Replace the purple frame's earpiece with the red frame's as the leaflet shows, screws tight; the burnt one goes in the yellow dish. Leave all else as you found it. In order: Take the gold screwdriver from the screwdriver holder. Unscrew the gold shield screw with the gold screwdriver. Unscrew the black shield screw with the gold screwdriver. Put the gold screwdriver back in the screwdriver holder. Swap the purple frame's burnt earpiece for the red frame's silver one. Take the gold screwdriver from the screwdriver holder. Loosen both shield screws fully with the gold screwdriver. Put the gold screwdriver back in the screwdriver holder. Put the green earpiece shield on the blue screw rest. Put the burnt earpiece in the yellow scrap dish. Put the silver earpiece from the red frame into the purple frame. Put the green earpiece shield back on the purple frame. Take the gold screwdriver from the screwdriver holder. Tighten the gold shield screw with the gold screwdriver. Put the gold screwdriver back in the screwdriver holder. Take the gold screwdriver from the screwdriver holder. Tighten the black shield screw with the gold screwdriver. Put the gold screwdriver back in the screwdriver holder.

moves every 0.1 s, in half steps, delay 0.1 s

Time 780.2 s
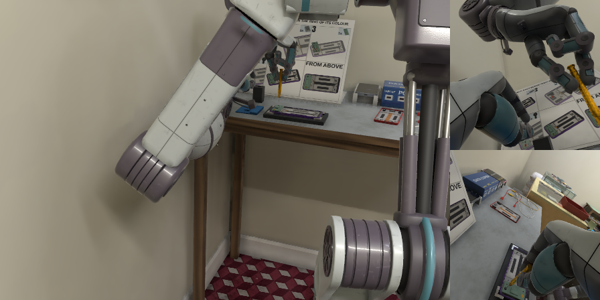C523 R545585608506600500591494458000t522547653i524570655m509556579e608503566 L524594630545536582504591458000t522455654i525429655m509446593e465603468

hold
hold
hold
R501502498500498500500
R503502500500496500500e508508503
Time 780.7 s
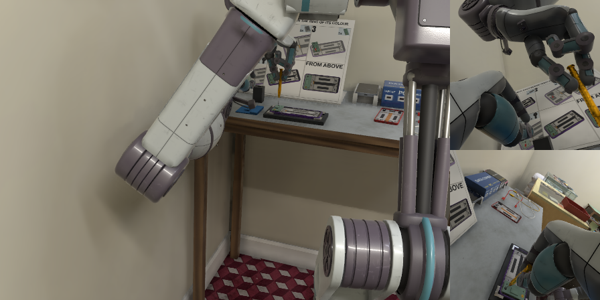C523 R545585608506600500591494459000t522547653i524570655m509556579e608503566 L524594630545536582504591458000t522455654i525429655m509446593e465603468

R503502500500494500500
R500504500
R500502500500496500500
R500506500500496500500
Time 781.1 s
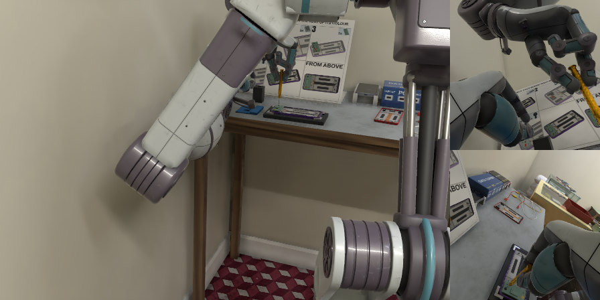C523 R545585608506600500592494462000t522547653i524570655m509556579e609504566 L524593630545536582504591458000t522455654i525429655m509446593e465603468

R500504500500496500500
Re502510501
hold
hold
